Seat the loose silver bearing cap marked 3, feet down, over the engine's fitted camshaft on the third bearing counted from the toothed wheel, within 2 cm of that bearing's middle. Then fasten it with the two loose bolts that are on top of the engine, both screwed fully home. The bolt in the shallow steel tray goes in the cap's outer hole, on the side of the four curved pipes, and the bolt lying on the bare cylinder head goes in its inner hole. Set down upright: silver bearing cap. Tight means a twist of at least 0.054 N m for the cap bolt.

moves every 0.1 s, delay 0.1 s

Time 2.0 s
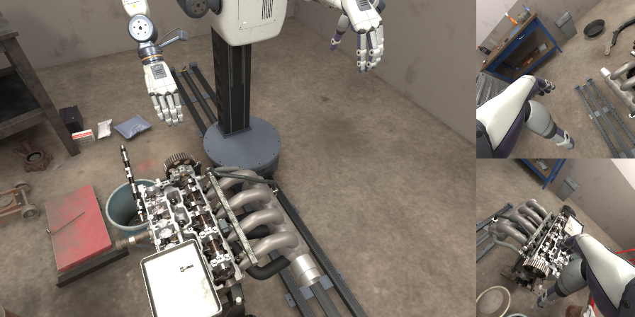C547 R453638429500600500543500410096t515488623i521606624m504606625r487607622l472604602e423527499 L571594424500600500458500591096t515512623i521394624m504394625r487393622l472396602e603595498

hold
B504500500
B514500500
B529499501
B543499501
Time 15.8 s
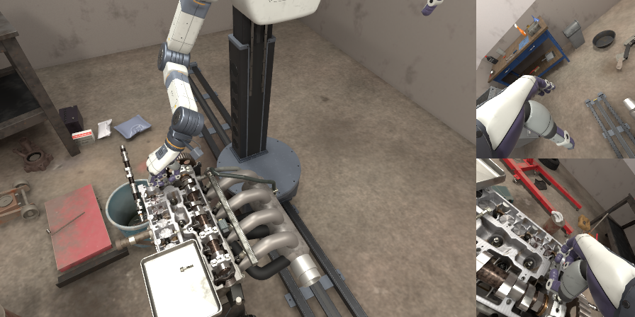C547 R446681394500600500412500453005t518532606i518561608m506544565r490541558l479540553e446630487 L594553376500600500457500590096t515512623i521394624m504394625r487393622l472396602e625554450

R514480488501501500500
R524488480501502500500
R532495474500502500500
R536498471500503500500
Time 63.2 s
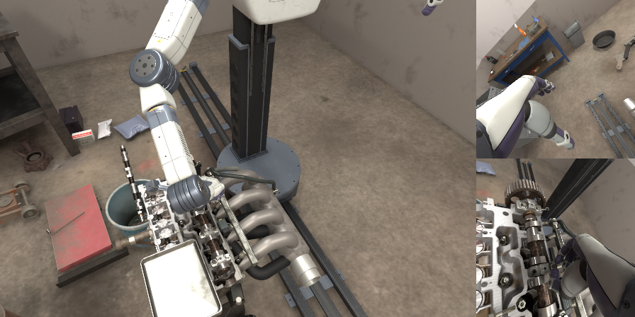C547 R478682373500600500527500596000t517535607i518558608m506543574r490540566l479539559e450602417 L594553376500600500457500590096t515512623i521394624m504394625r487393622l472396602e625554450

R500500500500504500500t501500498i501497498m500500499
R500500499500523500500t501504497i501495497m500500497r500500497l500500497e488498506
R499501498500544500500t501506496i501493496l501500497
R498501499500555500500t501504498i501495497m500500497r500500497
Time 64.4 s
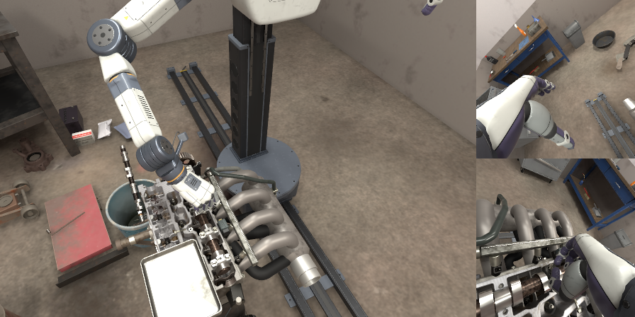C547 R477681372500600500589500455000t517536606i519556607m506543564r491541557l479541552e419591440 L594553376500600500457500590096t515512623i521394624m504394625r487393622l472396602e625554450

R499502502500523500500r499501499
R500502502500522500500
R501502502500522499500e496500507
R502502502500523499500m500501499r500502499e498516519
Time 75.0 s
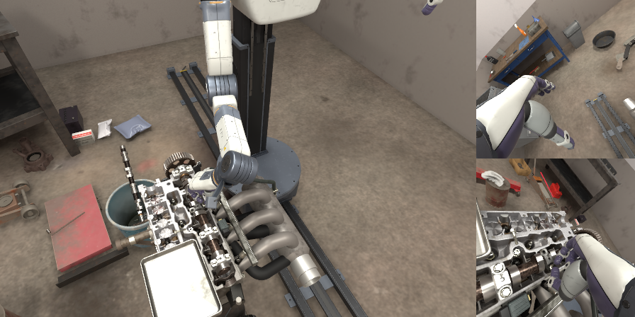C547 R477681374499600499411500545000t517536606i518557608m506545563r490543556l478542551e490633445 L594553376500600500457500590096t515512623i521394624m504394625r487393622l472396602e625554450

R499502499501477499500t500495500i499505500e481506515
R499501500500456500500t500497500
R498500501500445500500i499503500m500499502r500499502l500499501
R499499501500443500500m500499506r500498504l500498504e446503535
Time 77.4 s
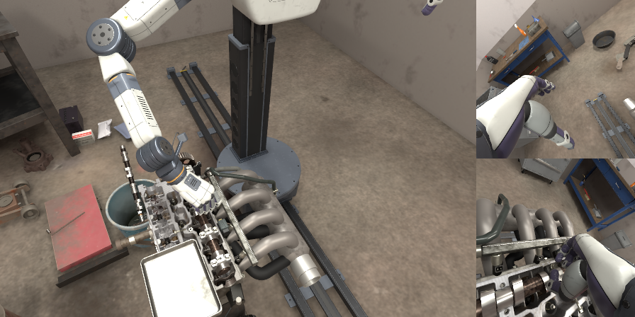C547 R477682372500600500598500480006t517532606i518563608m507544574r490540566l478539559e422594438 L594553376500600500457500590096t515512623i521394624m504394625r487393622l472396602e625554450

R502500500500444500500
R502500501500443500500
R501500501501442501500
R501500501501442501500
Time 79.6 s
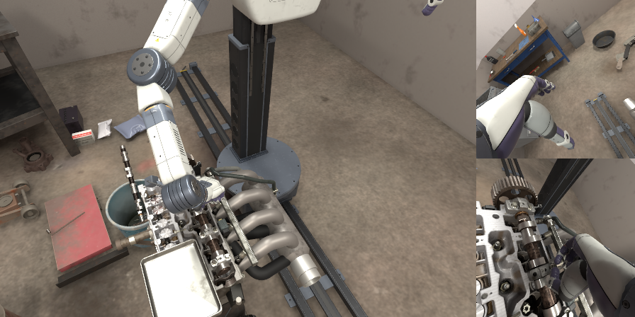C547 R478682373499600500555500583000t518535605i519557607m507544571r490540563l479539557e446601419 L594553376500600500457500590096t515512623i521394624m504394625r487393622l472396602e625554450

R498501498500557500500t500503500i500496499m500500497r500500497l500500498
R498501499499558500500t500502500i500497499m500500497l500500498
R498501500499558499500t501502500m500500497r500501497l500501498e456488535
R498501500499558499500
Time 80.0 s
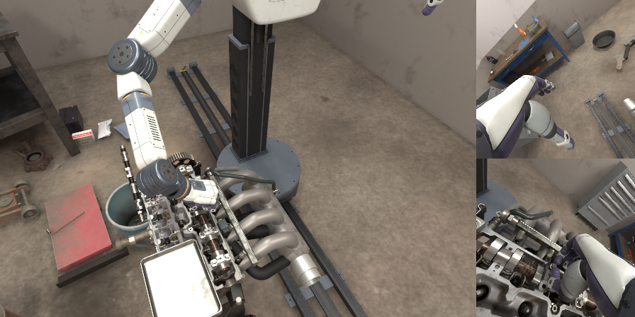C547 R477682372499600500598501517000t517536605i519556607m507544568r490540560l479540554e429599433 L594553376500600500457500590096t515512623i521394624m504394625r487393622l472396602e625554450

R498501500500555499500r499501499
R498501500500544499500t501502500i501497499r499501501e476478515
R499501501499531499500m500500501l500500501
R499502501499524500500t501503499r500500501
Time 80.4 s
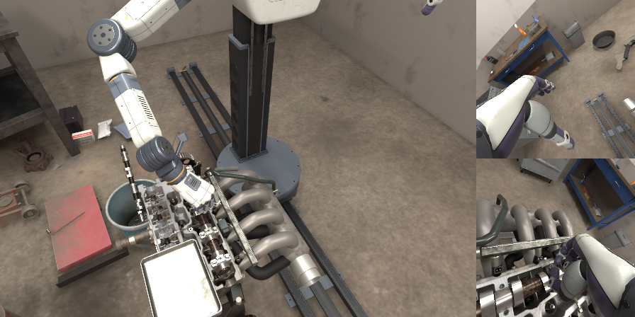C547 R477682372500600500589500455000t517536606i519556607m507544567r490542560l479540554e419590440 L594553376500600500457500590096t515512623i521394624m504394625r487393622l472396602e625554450

R499502501500522500500
R499502501500522500500
R500502502500522500500e496499506
R502502502500522500500t500504499i500495498r500500499e497514517
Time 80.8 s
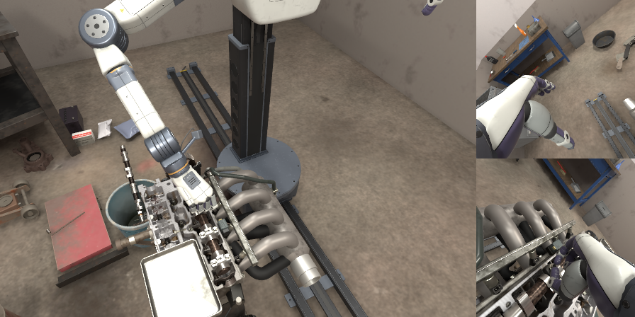C547 R476682372500600500568500427000t517536605i519556607m507544568r490541560l478540555e417586440 L594553376500600500457500590096t515512623i521394624m504394625r487393622l472396602e625554450

R501502502500522500500m500500499l500500499e500526525
R500502501500522500500t502506498i501494497m500500498r500501498
R500502501500523500500r500501498l500501498
R501502501500533501500t502507497i501493496m500501498r500501498
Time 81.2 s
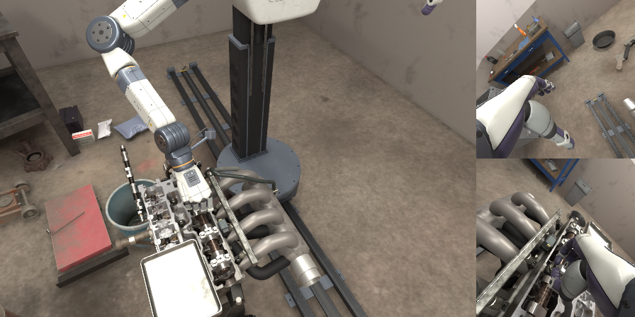C547 R476682372501600500545500411000t517535606i519556608m507544566r490542559l478541553e417597451 L594553376500600500457500590096t515512623i521394624m504394625r487393622l472396602e625554450

R501502501500547501500
R500502502500556501500m500501498r500501498l501500498
R500502502500558501500
R501502501500558501500
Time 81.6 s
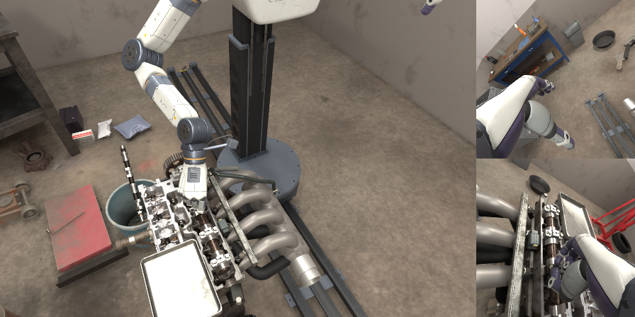C547 R476682373501600500475500403000t517535606i519556608m507545564r490543556l478541551e436622466 L594553376500600500457500590096t515512623i521394624m504394625r487393622l472396602e625554450

R501502501500558501500e570540498
R502502501500558501500
R502502500501557501500
R502502500501557500500e565510471
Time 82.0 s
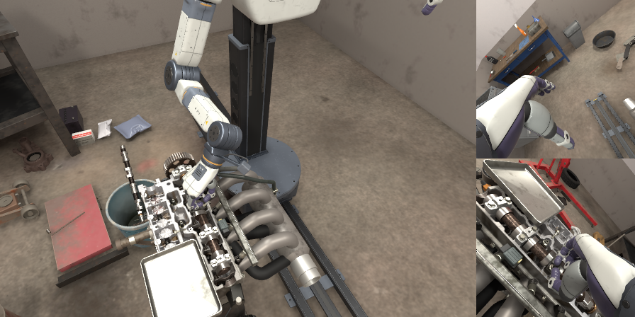C547 R476682374501600499411500453000t516535606i519555607m507545564r490543556l479541551e464635462 L594553376500600500457500590096t515512623i521394624m504394625r487393622l472396602e625554450

R503502500501557500500
R503502499501557501500
R503502499502556500500t503508497m500500499l500501500
R503502499502539500500
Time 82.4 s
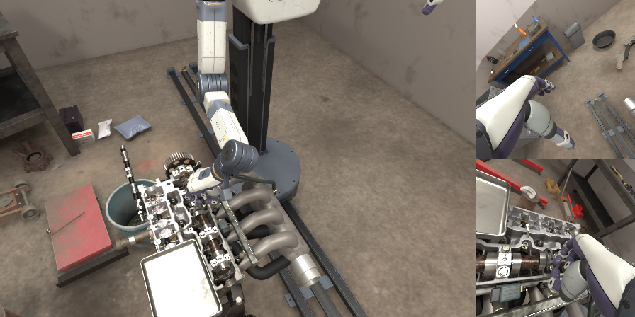C547 R476682374500600499405501532000t516535606i519555607m507545563r490543556l478541551e486634448 L594553376500600500457500590096t515512623i521394624m504394625r487393622l472396602e625554450

R502502498501517500500
hold
hold
Rt503506498i501493497
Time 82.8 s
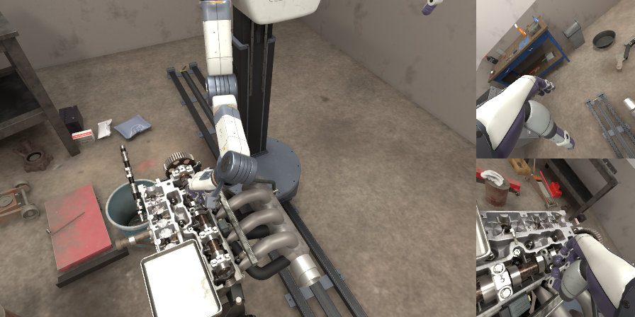C547 R477682374500600499411500546000t516536606i519556608m507545563r490543556l478542551e490633445 L594553376500600500457500590096t515512623i521394624m504394625r487393622l472396602e625554450

Rt501503499i500497499
R501502498501499500500t500499500i500501500
R500502499501495500500t500497501i500503500e494501501
R500502499501476499500t500494501i499505499
R499501500501456499500t500495501
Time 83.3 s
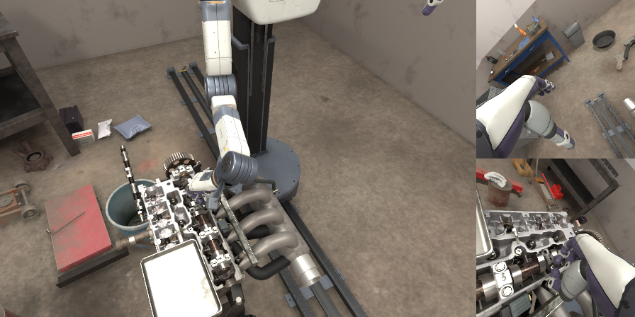C547 R477682373500600500406500534004t516533606i518559608m507545563r490543556l478542551e486634447 L594553376500600500457500590096t515512623i521394624m504394625r487393622l472396602e625554450

R499500500500445500500t500498499i499503500m500499504r500499502l500499501e453509536
R499499501500444500500t501500500m500498507r500500504l501498505
R499500500500443500500i500501501m500498507r500499504l500498504
R499500499500442500500m499500506r500497504l501498504e435488526
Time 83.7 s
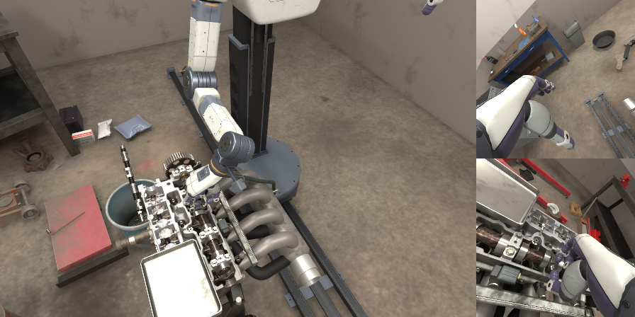C547 R476682373499600500410500456006t517531606i518562608m507543569r490542560l479540555e466636461 L594553376500600500457500590096t515512623i521394624m504394625r487393622l472396602e625554450

R499500498500443499500m499501505r500498504l501498503
R500500499500443499500r500499505l501499503e431469510
R500500499500442499500m500500502
R500500499500442499500l500500501
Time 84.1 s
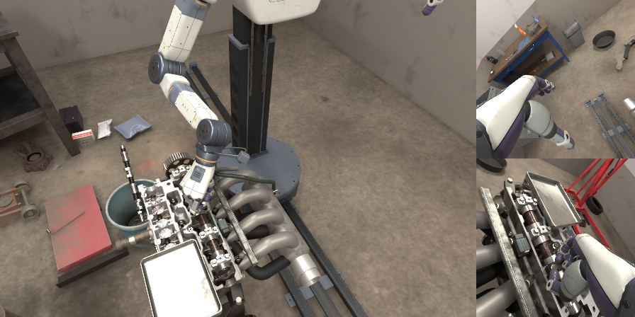C547 R476682373499600500470500405007t517531607i518563608m506544574r490540565l479538558e438624466 L594553376500600500457500590096t515512623i521394624m504394625r487393622l472396602e625554450

R501500498500442499500l500500501
R501499498500445498500
R499498497500457498500l500501501
R498498497500470499500
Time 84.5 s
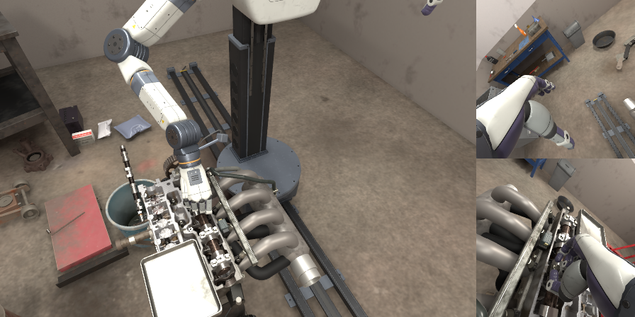C547 R477682373499600500544501410007t517531607i518563608m506543574r490540566l479539559e419600453 L594553376500600500457500590096t515512623i521394624m504394625r487393622l472396602e625554450

R500499498500476499500
R499499499500477499500
R498499498500478500500
R498499498500478500500
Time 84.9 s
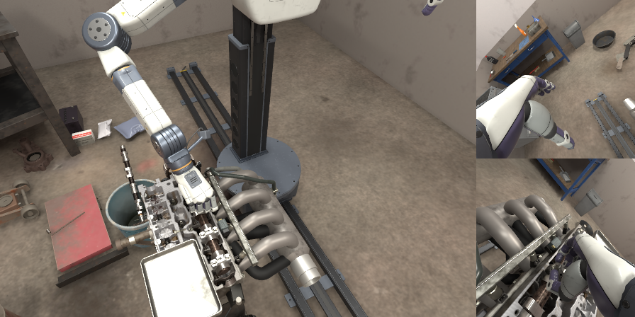C547 R476682373499600500571501429007t517531607i518563608m506543574r490540566l479539560e417588441 L594553376500600500457500590096t515512623i521394624m504394625r487393622l472396602e625554450

R500499498500477500500
R501499499500476499500
R501499499500476499500
R501500499500474499500
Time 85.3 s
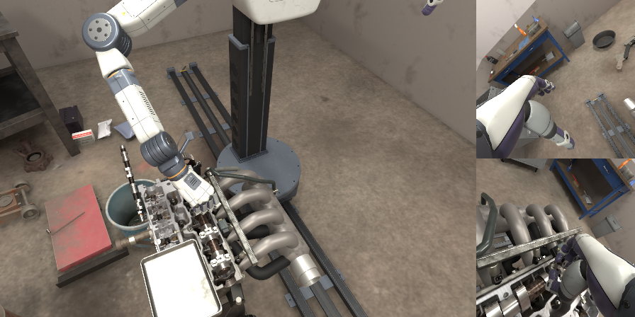C547 R477682373500600500590500457007t519531607i518563608m506543574r490540566l479539560e419590440 L594553376500600500457500590096t515512623i521394624m504394625r487393622l472396602e625554450

R501500498500462500500
R501500498500450500500t497500499
R502500497500444500500
R502500497500443500500t495500500
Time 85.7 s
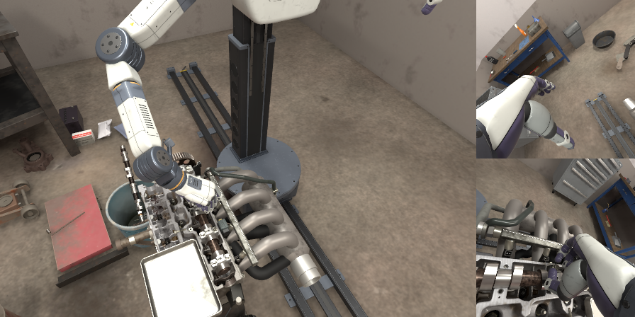C547 R477682374500600500598500519006t522532606i518563608m506543574r490540566l479539560e429599433 L594552376500600500457500590096t515512623i521394624m504394625r487393622l472396602e625554450

R502499496500442500500t493499501
R503499496501442500500t492498501
R504499495501442500500
R506499494500447500500t490494502
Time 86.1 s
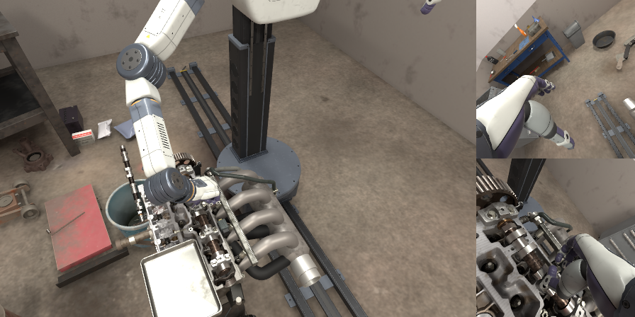C547 R476682375500600500554500584001t524537604i518563608m506543574r490540566l479539560e445602421 L593552377500600500457500590096t515512623i521394624m504394625r487393622l472396602e625554450

R507498494500466500500t489492503
R509498493t487489504
Rt492492502
Rt501500500
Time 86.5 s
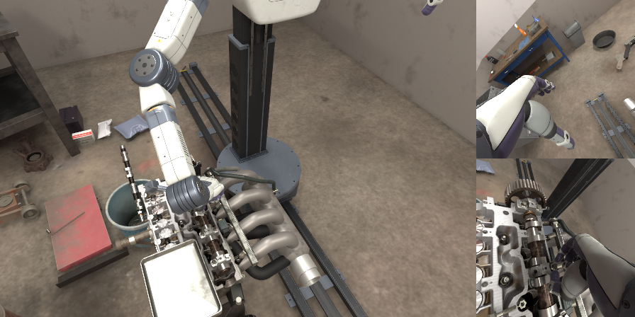C547 R478682372501600500526500596009t513529607i518563608m506543574r490540566l479539560e451601416 L594553376500600500457500590096t515512623i521394624m504394625r487393622l472396602e625554450

Rt504502499
hold
R498500501t502501500
R498501502
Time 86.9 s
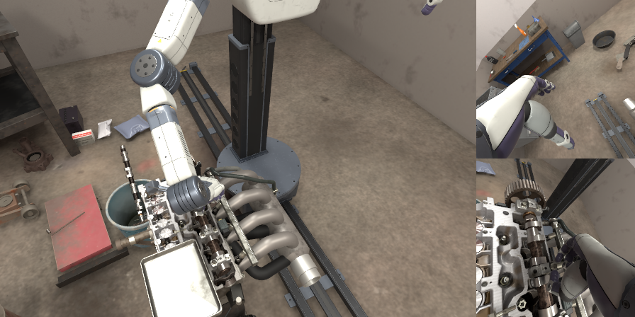C547 R477682373500600500526500596007t517530606i518563608m506543574r490540566l479539560e451601416 L594553376500600500457500590096t515512623i521394624m504394625r487393622l472396602e625554450

R498500502
R499500501
hold
hold
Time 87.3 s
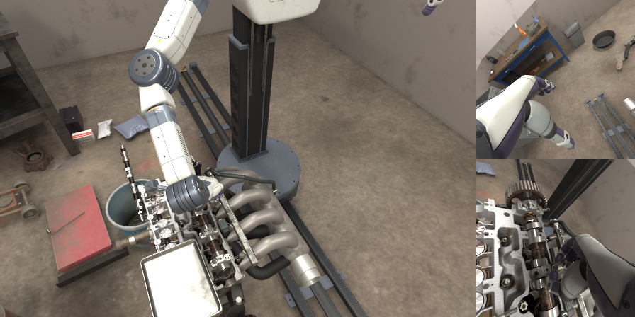C547 R477682374500600500526500596007t517531607i518563608m506543574r490540566l479539560e450601417 L594553376500600500457500590096t515512623i521394624m504394625r487393622l472396602e625554450

Rt500505500i500495500
hold
Ri500494500
Rt500498500i501494500
R500500501500501500500i501494499
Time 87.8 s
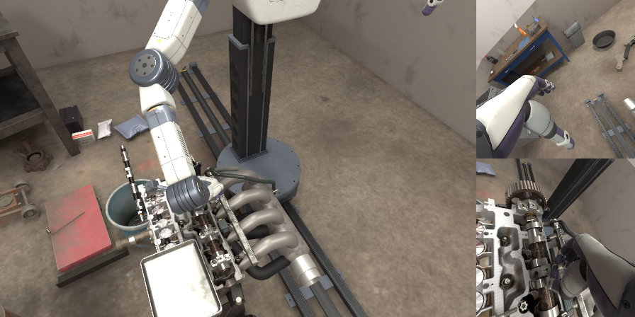C547 R477682373500600500526500596001t517535607i518557609m506543574r490540566l479539560e450601417 L594553376500600500457500590096t515512623i521394624m504394625r487393622l472396602e625554450

R500500500500505500500t500499499i500498499e496497500
R499500499500523500500t501504498i501496497m500500499r500500499l500500499
R499501498500543500500t501507496i501494495m500500497r500500497l500500497
R498501498500555500500t501507497i502493495l501500497
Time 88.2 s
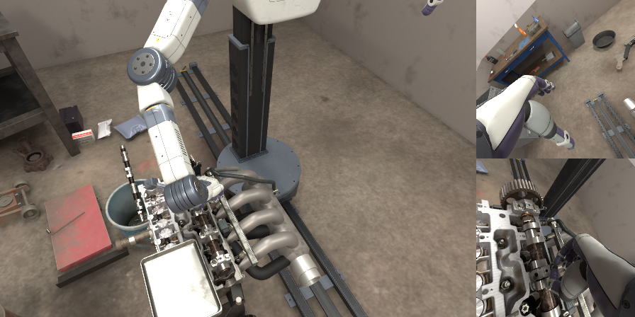C547 R477682374500600500546500589001t518534606i519556609m506543573r490540565l479539559e445601420 L594553376500600500457500590096t515512623i521394624m504394625r487393622l472396602e625554450

R498500498499558500500m500500497r500500497
R498500498499558500500m500500497r500500497l501501498e456491533
R497500498500557500500m500500497l500500498
R496500498500558499500m500500497r500500497l500500498
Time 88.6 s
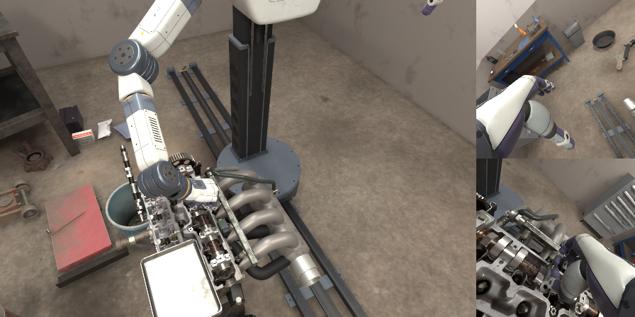C547 R477682373499600500596501528000t517535605i520556608m506543569r490540561l479540556e429599433 L594553376500600500457500590096t515512623i521394624m504394625r487393622l472396602e625554450

R496500498499556499500t501504498i500492496m500500497r500500497l500500498
R496500498499544500500m500500497l500501498e475476515
R496500499499530500500m500500497r500501498l500501498e485477503
R496501499500524500500l500501498e490480499
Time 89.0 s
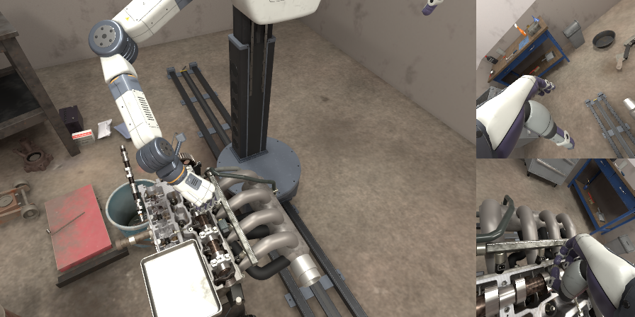C547 R477682373500600500592501460000t518536605i519556608m506543565r490540558l479540553e419590439 L594553376500600500457500590096t515512623i521394624m504394625r487393622l472396602e625554450

R496501499500522500500m500501498r499501498
R496501500500522500500r499501499l500501499
R496501500500521500500m500501499e496497505
R497501501500521500500r500502499e496509515
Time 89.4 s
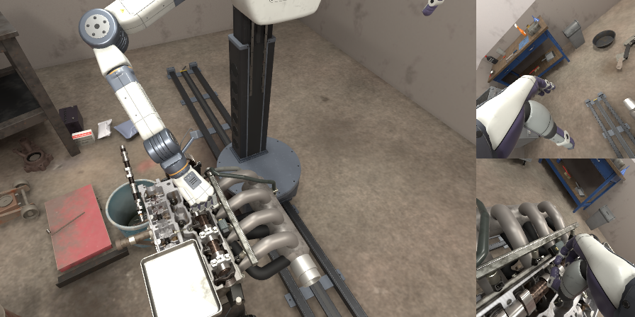C547 R477682373500600501575500433000t518536605i518556608m506544563r490541557l478541551e417585439 L594553376500600500457500590096t515512623i521394624m504394625r487393622l472396602e625554450

R498501501500521500500i502491495e497521524
R497501501499521500500
R497501501499522500500
R498501502500527501500
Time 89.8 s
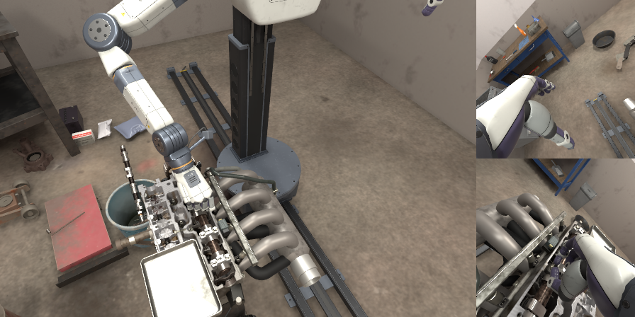C547 R476682373501600500552500415000t518536605i519556608m506545563r490543556l478542551e417595449 L594553376500600500457500590096t515512623i521394624m504394625r487393622l472396602e625554450

R498501502501540501500
R497501502500552500500
R497501503499557501500
R497501503500558501500e563554521
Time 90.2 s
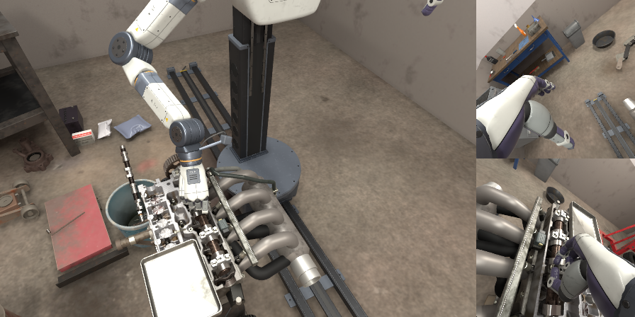C547 R476682373501600500495500400000t518535605i519556608m506545563r490543556l478542551e432619465 L594553376500600500457500590096t515512623i521394624m504394625r487393622l472396602e625554450

R498502503500559501500
R499502503500558501500e568534494
R500502503501558501500i501493495
R500502502501557501500
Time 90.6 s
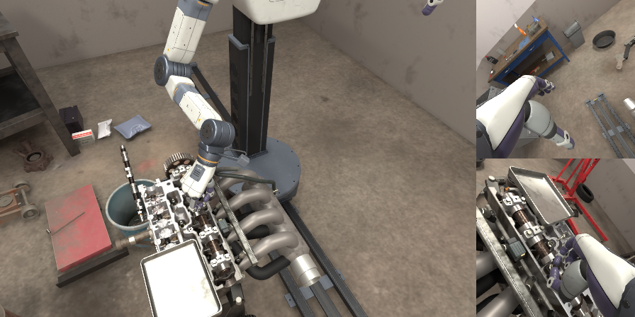C547 R476682374501600499423500436000t518535605i519555608m506545563r490543556l478542551e459634464 L594553376500600500457500590096t515512623i521394624m504394625r487393622l472396602e625554450

R500502501501558501500e563508470
R500502501501558501500
R500502500501558501500
R501502500501549501500
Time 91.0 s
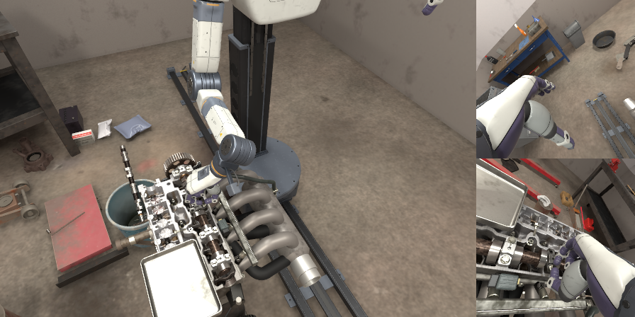C547 R476682374501600499401501512000t518535606i519555608m506545563r490543556l478542551e483635450 L594553376500600500457500590096t515512623i521394624m504394625r487393622l472396602e625554450

R500502500501528501500
hold
hold
hold
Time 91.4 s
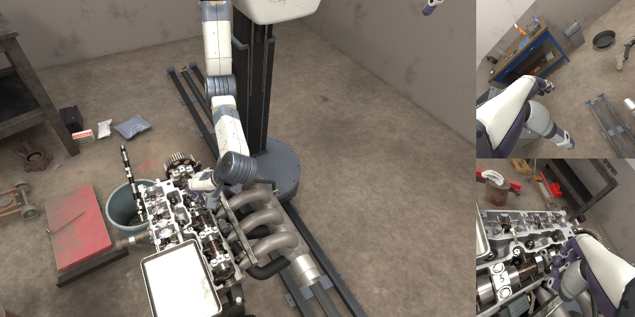C547 R477682374500600500411500546000t517535605i519555608m506545563r490543556l478542551e489633445 L594553376500600500457500590096t515512623i521394624m504394625r487393622l472396602e625554450

Rt500503499i500496498
Rt500501500i500499500
Rt500498500i500502500
R498502500500496500500t500495501i500504500
